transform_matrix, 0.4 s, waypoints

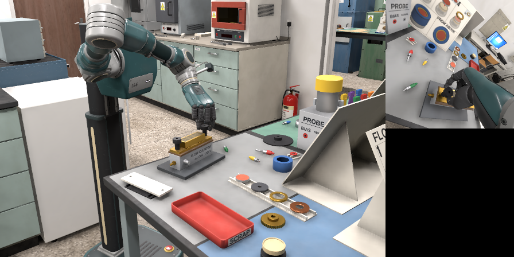R 450 -66 112, 0 0 -100, 93 -37 0, 4, tips 4 34 124, 26 62 126, 6 44 70, -10 41 63, -21 40 56. Base. Camera 1083 -1032 524, -54 77 -34, 82 57 -2
matrix: 0.367 0.930 0.002 0.450 0.930 -0.367 0.000 -0.066 0.001 0.002 -1.000 0.112; gripper: 0.004; thumb: 0.004 0.034 0.124; index: 0.026 0.062 0.126; middle: 0.006 0.044 0.070; ring: -0.010 0.041 0.063; little: -0.021 0.040 0.056
base: 0.000 0.000 0.000

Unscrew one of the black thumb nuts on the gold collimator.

matrix: 0.366 0.930 0.001 0.450 0.930 -0.366 0.000 -0.067 0.000 0.001 -1.000 0.112; thumb: -0.002 0.033 0.124; index: 0.032 0.062 0.126; ring: -0.010 0.041 0.062
